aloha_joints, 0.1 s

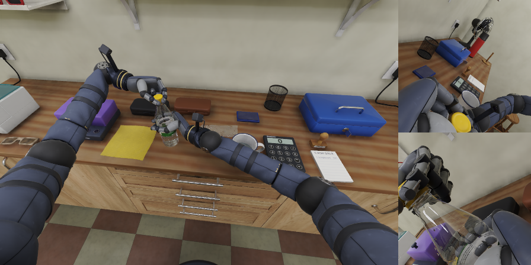R joints 52 9 -73 77 -143 5 -84, 564 219 939, -14 98 -15, 99 16 7, 10, tips 18 23 122, 21 53 121, 4 43 123, -12 50 119, -28 61 109. L joints 60 31 -31 56 122 -100 2, 554 173 1047, -73 -62 -30, -65 76 -1, 0, tips 18 -33 122, 18 -51 122, 6 -45 59, -10 -43 56, -22 -42 51. Torso joints 655. Camera 131 9 1367, 69 7 -72, 11 -99 0
[1.044, 0.544, -0.549, 0.977, 2.138, -1.739, 0.034, 0.00, 0.018, -0.033, 0.122, 0.018, -0.051, 0.122, 0.006, -0.045, 0.059, -0.010, -0.043, 0.056, -0.022, -0.042, 0.051, 0.914, 0.158, -1.276, 1.352, -2.492, 0.084, -1.466, 0.11, 0.018, 0.023, 0.122, 0.021, 0.053, 0.121, 0.004, 0.043, 0.123, -0.012, 0.050, 0.119, -0.028, 0.061, 0.109, 0.655]

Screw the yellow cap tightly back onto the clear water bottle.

[1.142, 0.465, -0.593, 0.798, 2.124, -1.905, -0.056, 0.00, 0.020, -0.073, 0.100, 0.024, -0.020, 0.103, 0.006, -0.045, 0.063, -0.010, -0.043, 0.055, -0.021, -0.041, 0.051, 0.933, 0.164, -1.308, 1.344, -2.476, 0.053, -1.463, 0.01, 0.019, 0.062, 0.108, 0.020, 0.035, 0.114, 0.006, 0.035, 0.119, -0.011, 0.051, 0.119, -0.028, 0.058, 0.109, 0.655]
